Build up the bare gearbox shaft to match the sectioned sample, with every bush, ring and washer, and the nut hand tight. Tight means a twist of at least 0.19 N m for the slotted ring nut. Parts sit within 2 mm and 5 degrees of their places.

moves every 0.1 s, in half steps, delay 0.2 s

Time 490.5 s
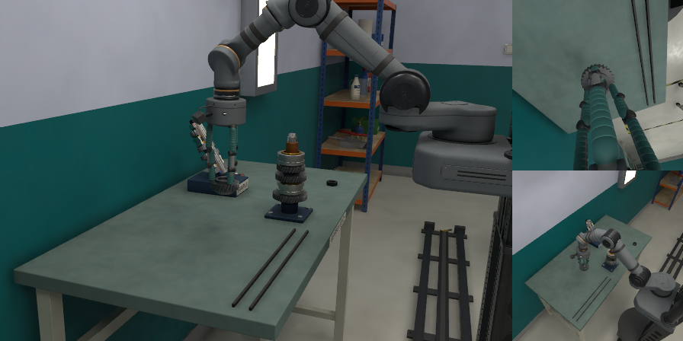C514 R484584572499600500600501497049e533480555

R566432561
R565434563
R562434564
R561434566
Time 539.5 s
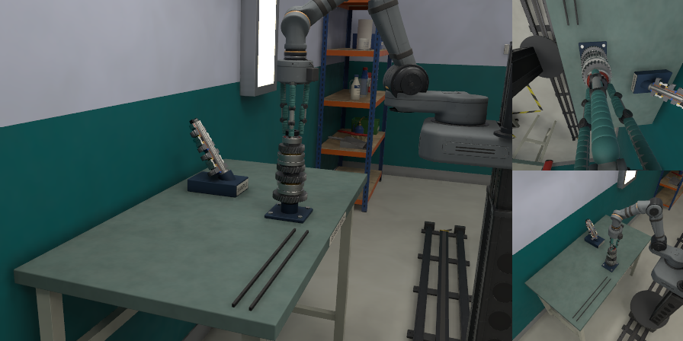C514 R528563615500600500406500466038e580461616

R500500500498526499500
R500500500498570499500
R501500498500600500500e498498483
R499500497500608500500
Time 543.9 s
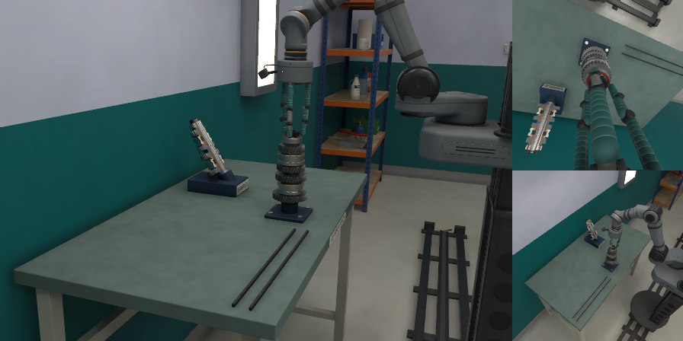C514 R528563615500600501572501431047e579462601

R499500502500390500500
R499500502500390500500
R500500500498392499500
R500500500498392499500
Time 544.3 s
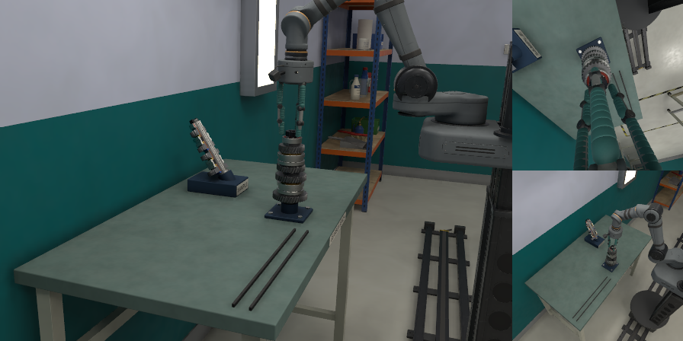C514 R528563615499600501600501507047e580461603

R500500500500390500500
R500500500500390500500
R501500498500392500500
R500500500498392499500
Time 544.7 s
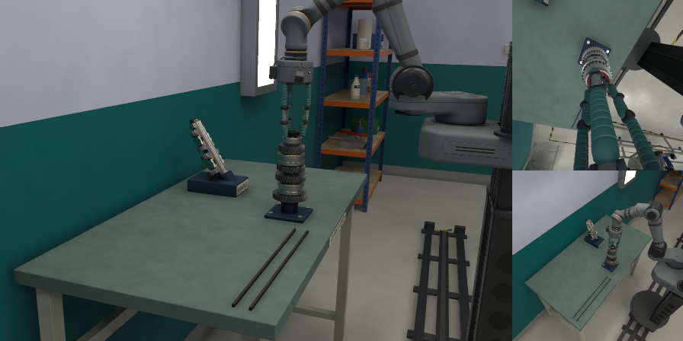C514 R528563615499600500562500579047e580461606

R500500500498392499500
R500500500500392500500
R500500500500390500500
R500500500500390500500
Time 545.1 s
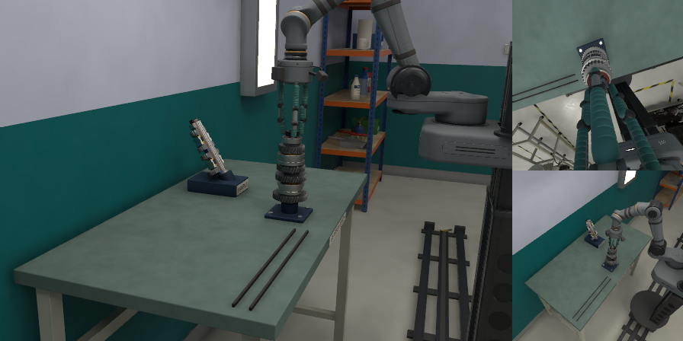C514 R528563615500600499483500599047e580460609

R499500502500392500500
R500500500498392499500
R500500500498390499500
R500500500500390500500
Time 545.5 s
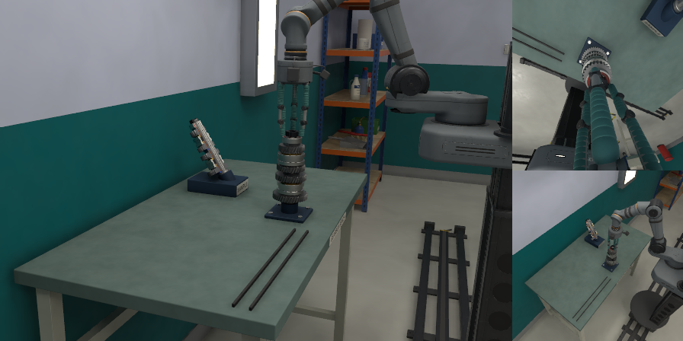C514 R528563615500600500416500554047e580460612

R500500500500398500500
R500500500500438500500
R501500503500480500500
R500500500500498500500
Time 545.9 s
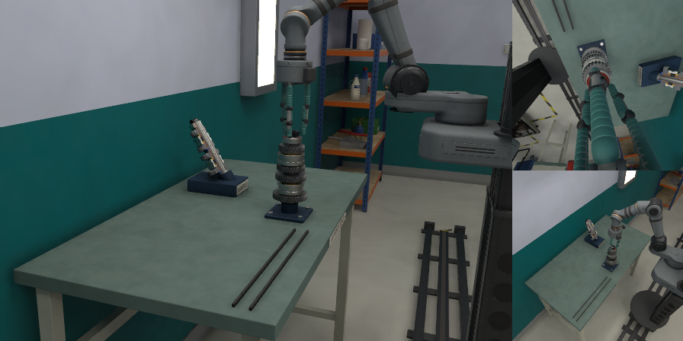C514 R528563615501600500403501476047e579461615

R500500500
R500500500500500500482
hold
hold
hold
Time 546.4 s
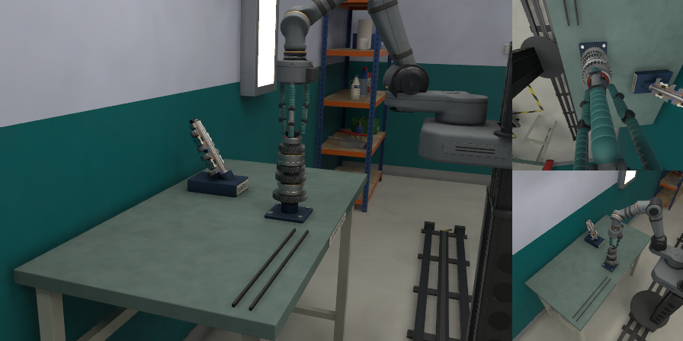C514 R528563615501600500406501467047e579461616

hold
hold
hold
hold
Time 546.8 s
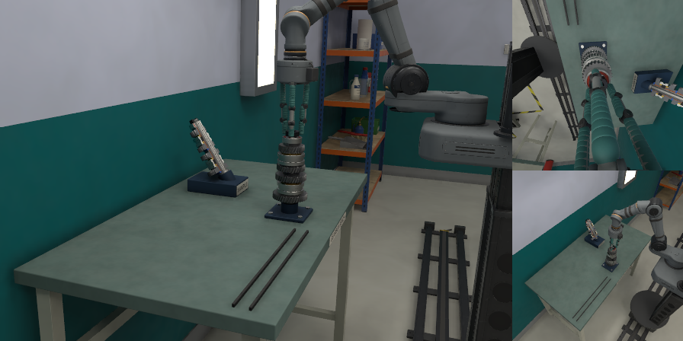C514 R528563615501600500406501467039e580461616

R499500497500508500500
R499500497500546500500
R499500497500588500500
R499500497500606500500e501498482
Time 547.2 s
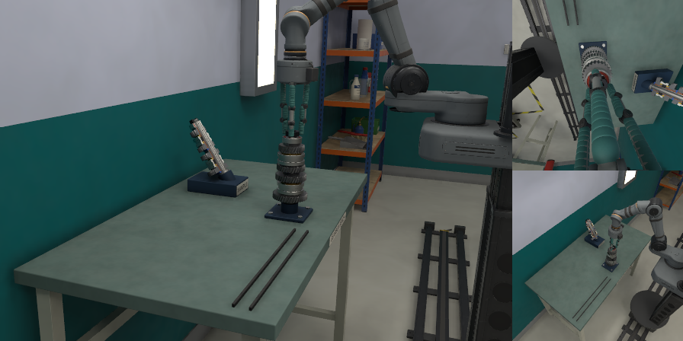C514 R528563615501600500405501469038e580461616

R499500497500610500500
R499500497500610500500
R499500497500610500500
R499500497500610500500
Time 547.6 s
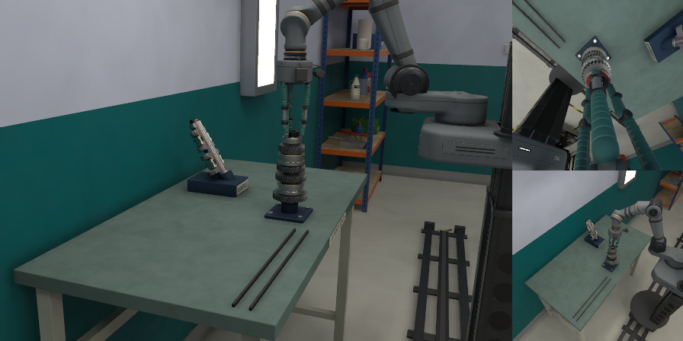C514 R528563615501600500409501541038e579461613

R499500497500610500500
R499500497500610500500
R499500497500610500500
R499500497500610500500
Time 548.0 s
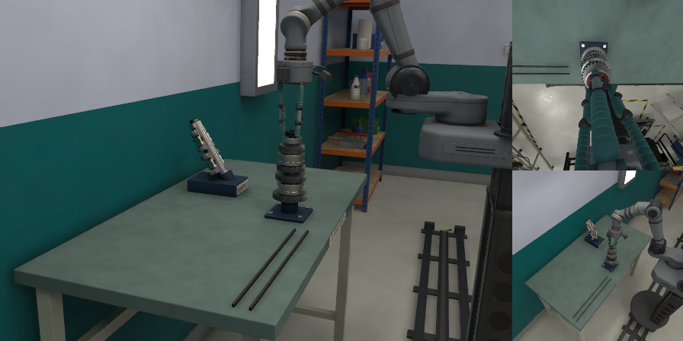C514 R528563615500600500469501595038e579461610

R498502499500610500500
R498502499500610500500
R499502497500612500500
R499502497500610500500
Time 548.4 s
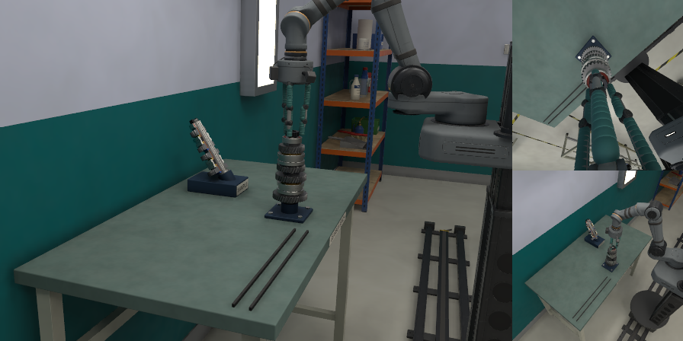C514 R528563615500600500549500587038e579461607

R498502499500610500500
R498502499500610500500
R498502499500608500500
R499502497500608500500
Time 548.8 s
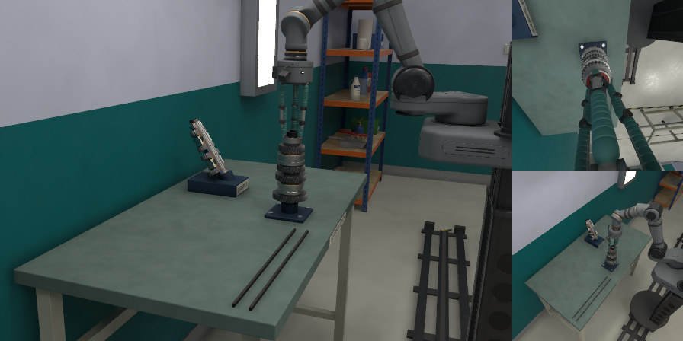C514 R528563615500600500598500521038e579461604

R499502497500610500500
R499502497500610500500
R499502497500610500500
R499502497500610500500
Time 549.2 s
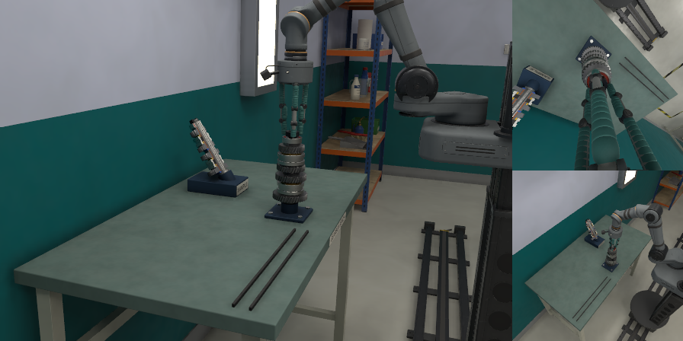C514 R528564615500600500582500442038e579462602

R499502497500610500500
R499500497500608500500
R499500497500600500500
R499500497500564500500
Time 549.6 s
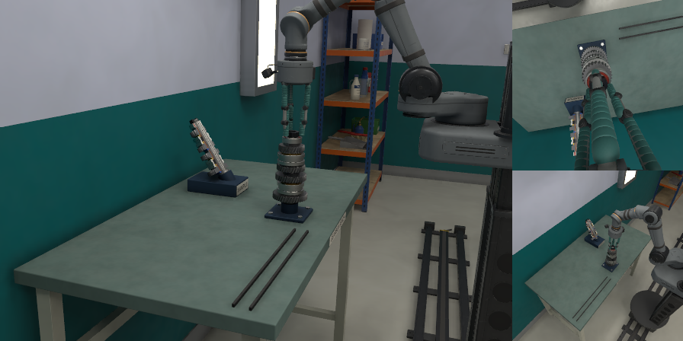C514 R528564615500600500512500401038e579463600

hold
hold
hold
R499500497500500500514
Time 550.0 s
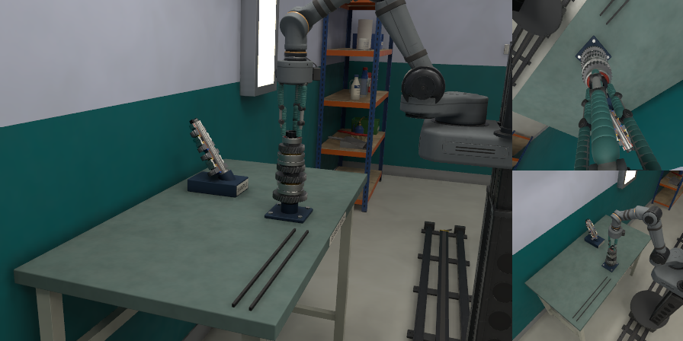C514 R528564615500600500463500407038e579464599

R499500497500500500509
hold
hold
R501500503500476500500
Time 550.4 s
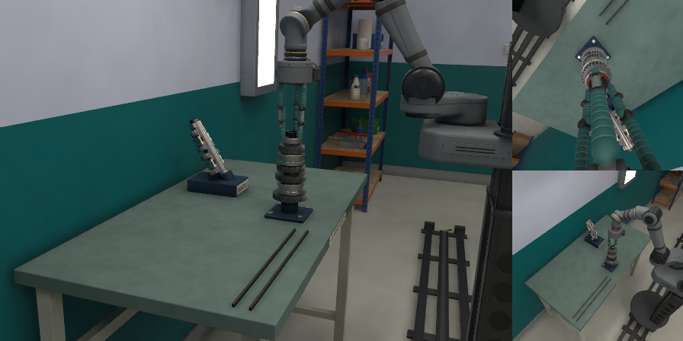C514 R528564615500600500463500407046e579464598

R501502503500434500500
R500502500500406500500
R500500500500398500500
R499498502500398500500
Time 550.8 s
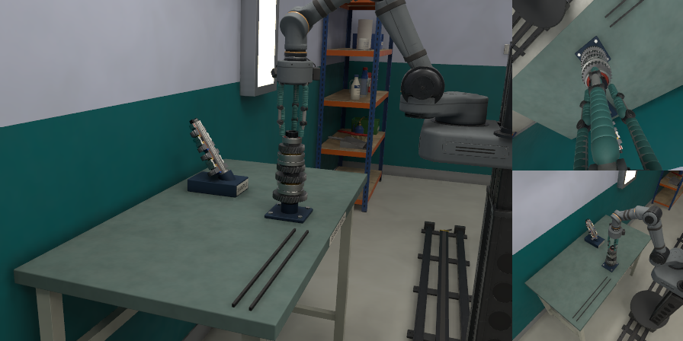C514 R528564615500600501486501401047e579463599

R499500502500398500500
R500500500500396500500e500500504
R500500500500396500500
R501500498500398500500
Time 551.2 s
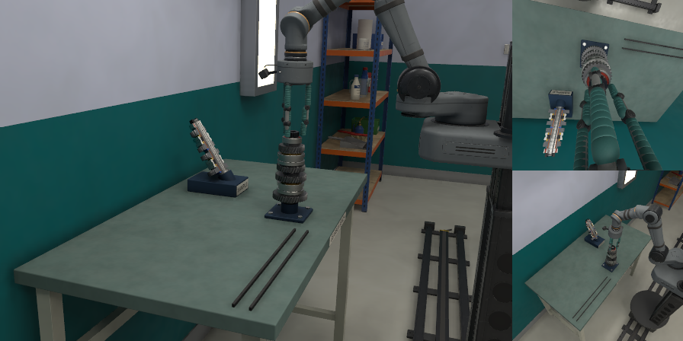C514 R528564615500600501559501419047e579462601

R502500501500398500500
R501500503500398500500
R499500502500398500500
R498500499500398500500
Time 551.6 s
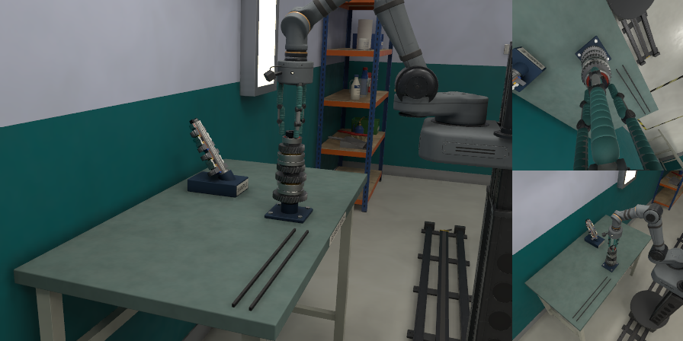C514 R528564615499600501599501485047e579462602

R500500500498396499500
R502500501498396499500
R500500500500398500500
R500500500500398500500
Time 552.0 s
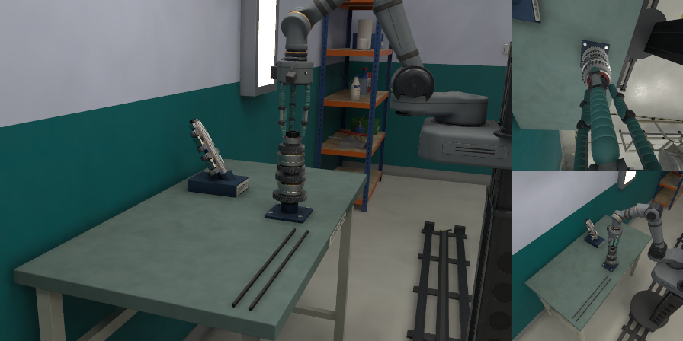C514 R528564615499600500580501560047e580461605

R501500498500398500500
R500500500500398500500
R500500500500398500500
R500500500498398499500
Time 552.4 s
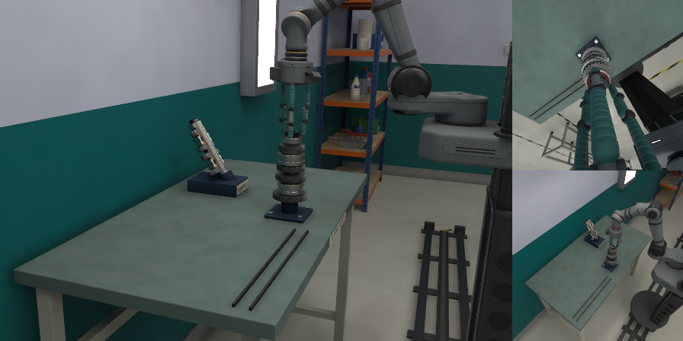C514 R528564615499600500515500599047e580461608

R500500500498398499500
R500500500500398500500
R500500500500398500500
R500500500500396500500
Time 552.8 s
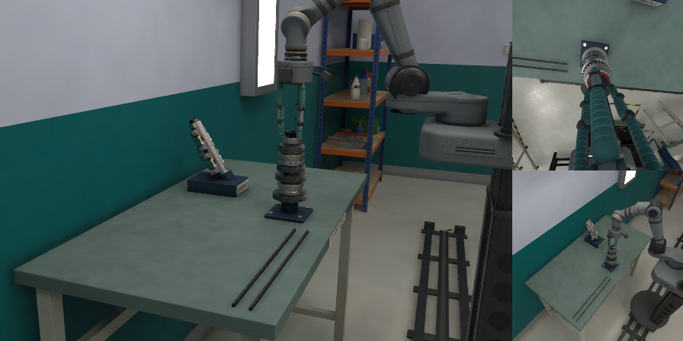C514 R528564615500600499441500580047e580461611

R500500500500398500500e497500505
R500500500500422500500
R500500500500462500500
hold
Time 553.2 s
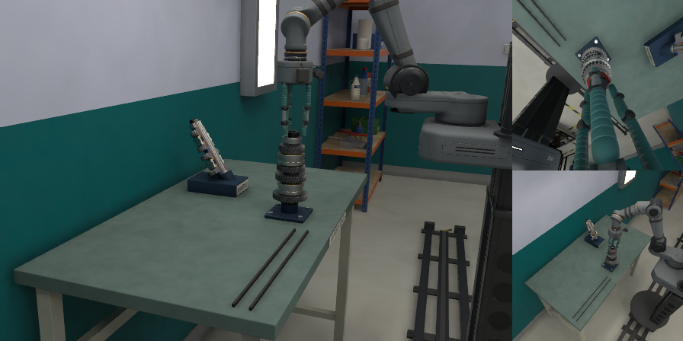C514 R528564615500600500401500515047e580461614

R500500500
R501500498500502500481
hold
R500500500
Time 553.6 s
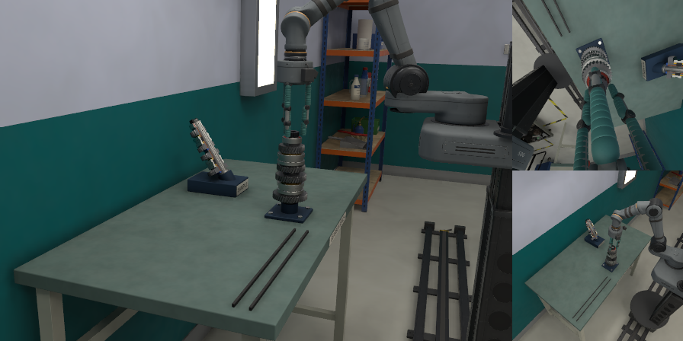C514 R528564615500600500400500498047e580461614

hold
hold
hold
hold
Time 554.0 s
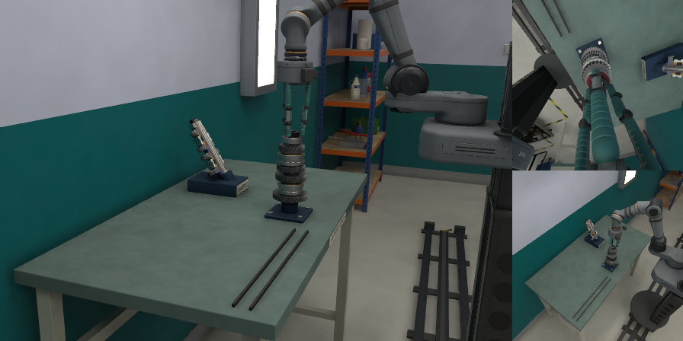C514 R528564615500600500400500499038e580461614

hold
R499500497500508500500
R499500497500546500500
R498502499498588499500
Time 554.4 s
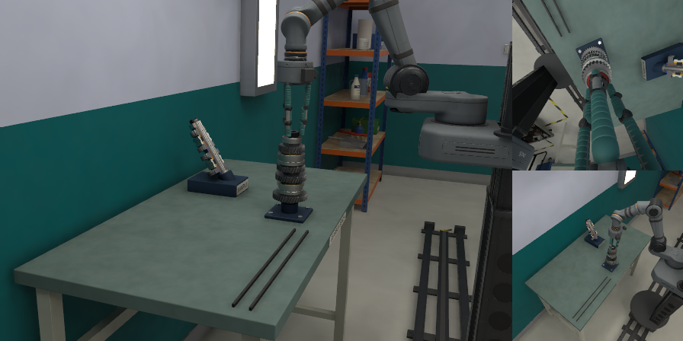C514 R528564615500600500400500499037e580461614

R498502499498606499500
R499500497500610500500
R499500497500610500500
R499500497500610500500
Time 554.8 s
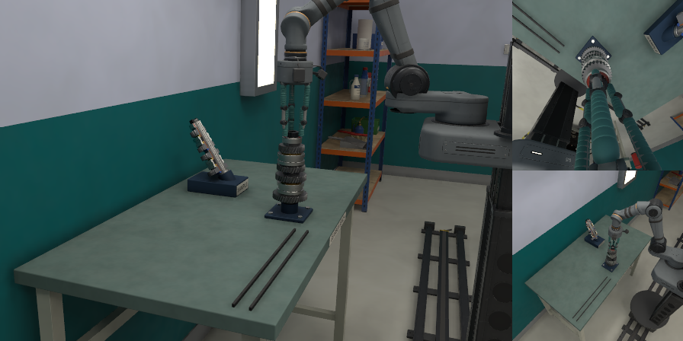C514 R528564615500600500414500551037e579461612

R499500497500610500500
R498500499500610500500
R498500499500610500500
R498500499499610502500
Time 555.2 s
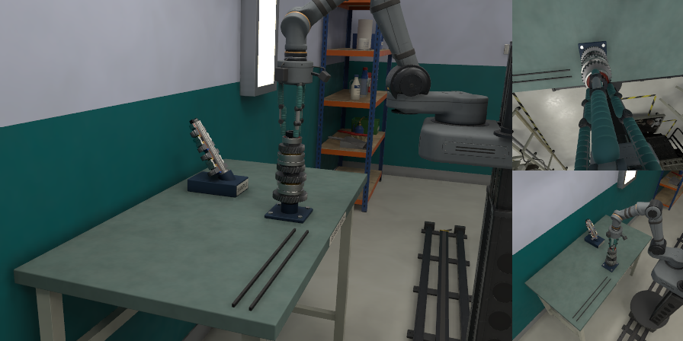C514 R528564615500600500480500598037e579461609

R498500499499612502500
R498502499500610500500
R498502499500610500500
R498502499500610500500
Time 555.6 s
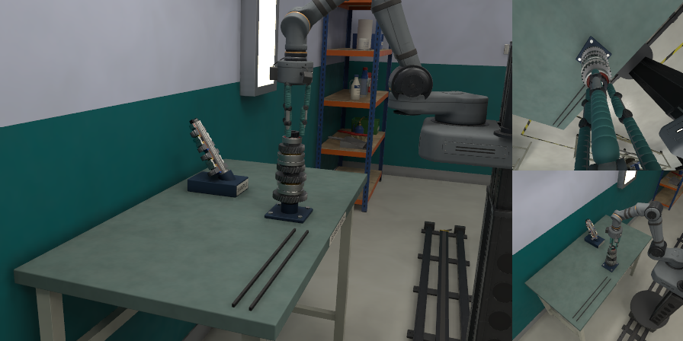C514 R528564615500600500559500581037e579461606

R498502499500610500500
R498502499500610500500
R498502499500608500500
R498502499500608500500
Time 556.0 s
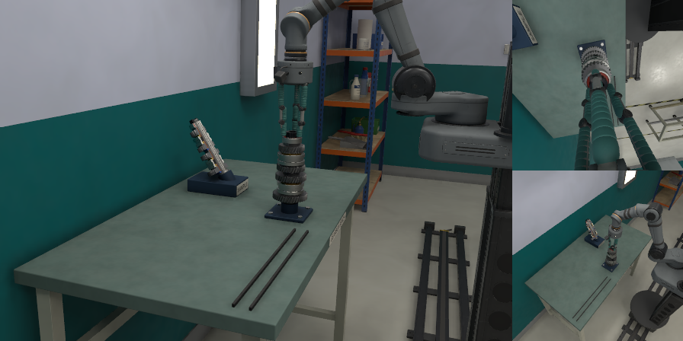C514 R528564615500600500600500510037e579461604

R498502499500610500500
R498502499500610500500
R498502499500610500500
R498502499500604500500
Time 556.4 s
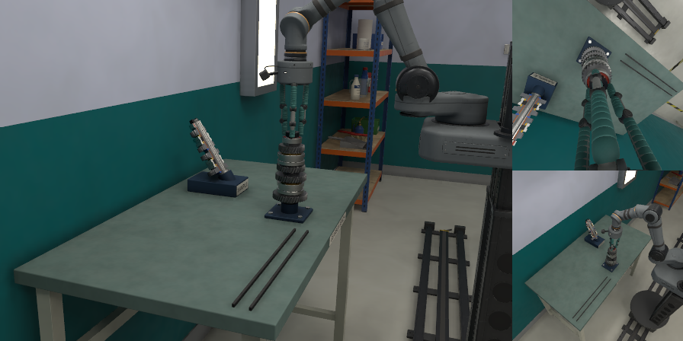C514 R528564615500600500575500433037e579462601

R498502499500580500500
R498502499500554500500
R498502499500528500500
R498500499500512500500
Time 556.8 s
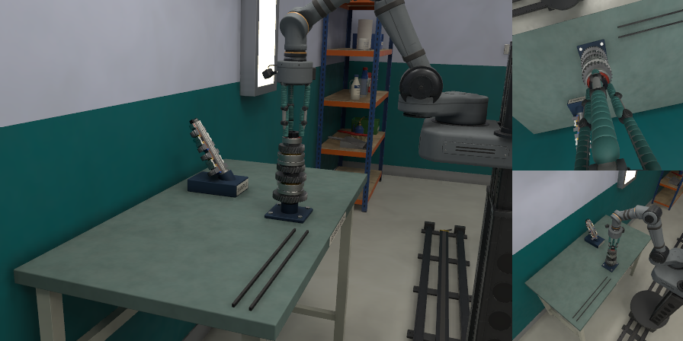C514 R528564615500600500511500401037e578463600

hold
hold
R498500499500506500518
hold
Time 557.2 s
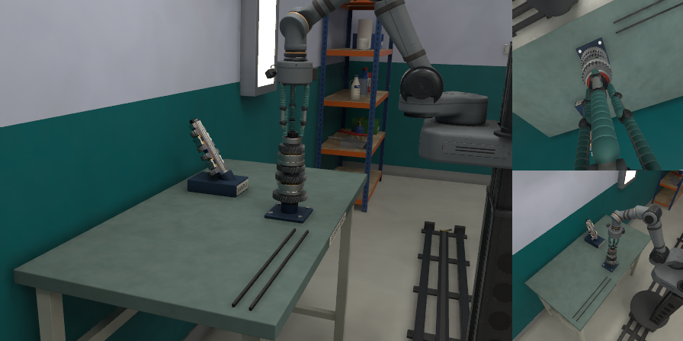C514 R528564615500600500501500400038e578463599

hold
hold
R502500501
hold
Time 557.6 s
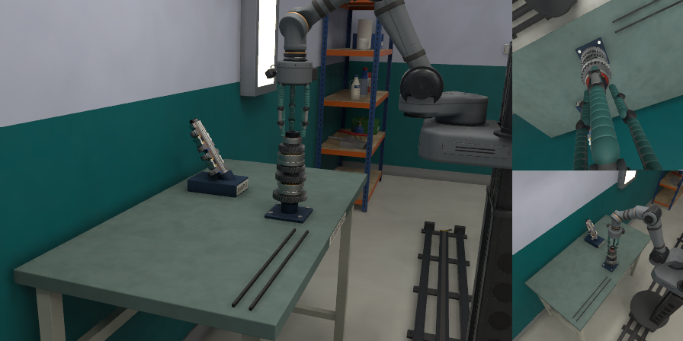C514 R528564615500600500499500400055e578463599

R500492500500500500534
R500474500
R500456500
R502444501
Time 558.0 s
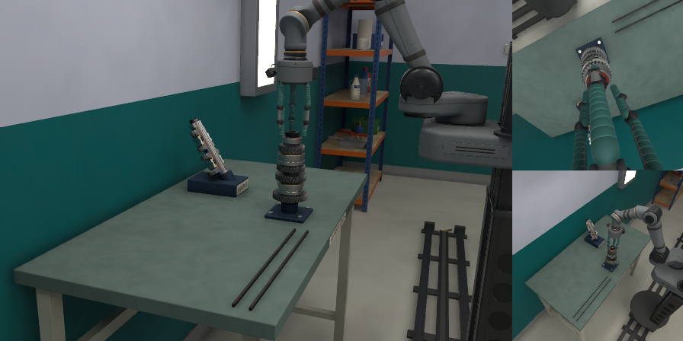C514 R528563615500600500498500400060e579463599

R501444503
R499452502
R498466499
R498478499
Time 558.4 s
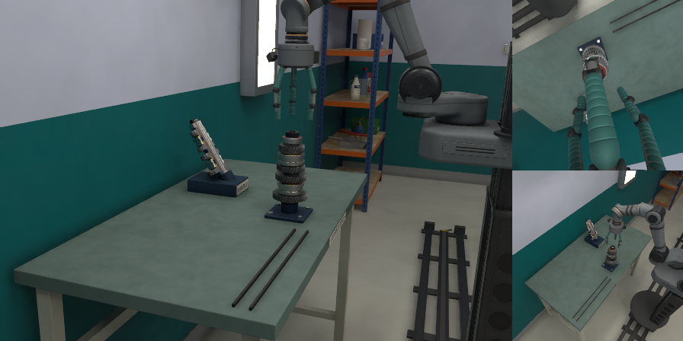C514 R529551615500600501498501400090e583461599

R498488499
hold
hold
hold
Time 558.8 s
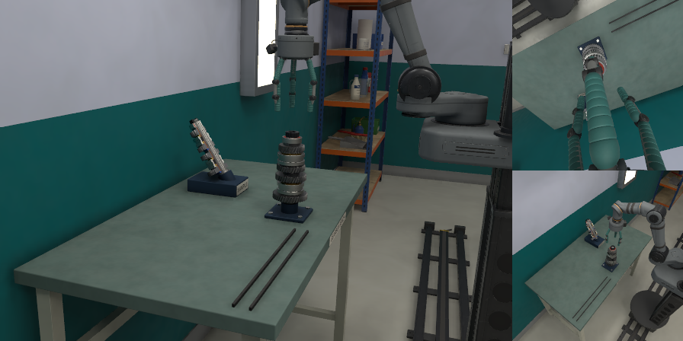C514 R528546615500600500498500400090e584460599

hold
hold
hold
hold
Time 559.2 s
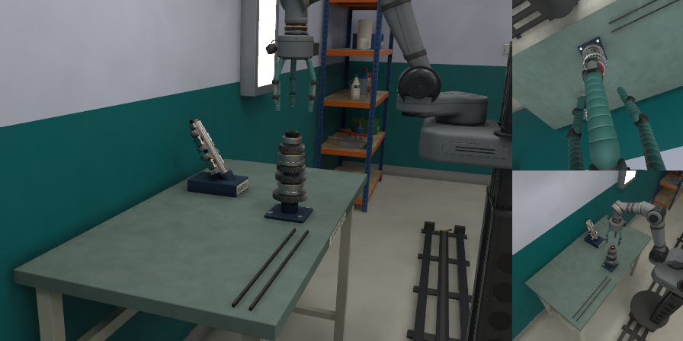C514 R528546615500600500498500400090e583460599

hold
hold
hold
hold
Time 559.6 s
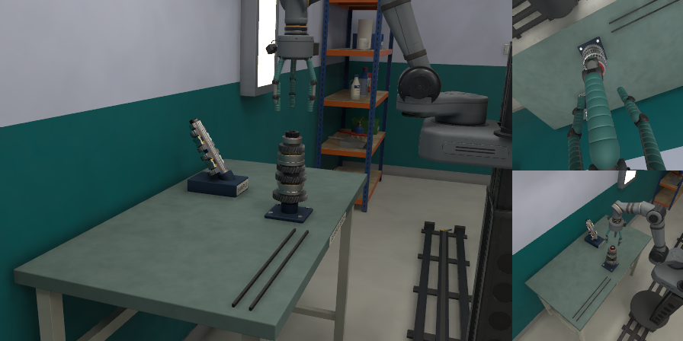C514 R528547615500600500498500400090e583460599

done
